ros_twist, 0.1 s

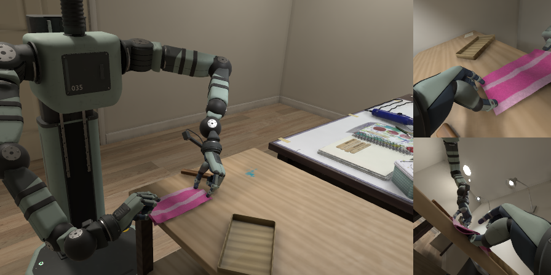R 508 -1 26, -1 90 -43, 0 43 90, 19, tips 13 16 105, 13 59 105, 5 36 62, -8 34 56. L 504 171 13, 0 -52 -85, -100 -1 0, 28, tips 13 -10 105, 13 -67 105, 6 -36 62, -8 -34 55. Camera 1144 -388 544, -69 61 -39, 64 76 5

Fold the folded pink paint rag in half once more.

right_twist: {linear: {x: 0.000, y: 0.000, z: 0.000}, angular: {x: 0.00, y: 0.00, z: 0.00}}
right_gripper: {position: 0.012}
right_thumb: {thumb_x: 0.000, thumb_y: 0.016, thumb_z: 0.000}
right_index: {index_x: 0.000, index_y: -0.015, index_z: 0.000}
right_middle: {middle_x: 0.000, middle_y: 0.000, middle_z: 0.000}
right_ring: {ring_x: 0.000, ring_y: 0.000, ring_z: 0.000}
left_twist: {linear: {x: 0.000, y: 0.000, z: 0.000}, angular: {x: 0.00, y: 0.00, z: 0.00}}
left_gripper: {position: 0.006}
left_thumb: {thumb_x: 0.003, thumb_y: -0.023, thumb_z: -0.007}
left_index: {index_x: 0.004, index_y: 0.021, index_z: -0.005}
left_middle: {middle_x: 0.000, middle_y: 0.000, middle_z: 0.000}
left_ring: {ring_x: 0.000, ring_y: 0.000, ring_z: 0.000}
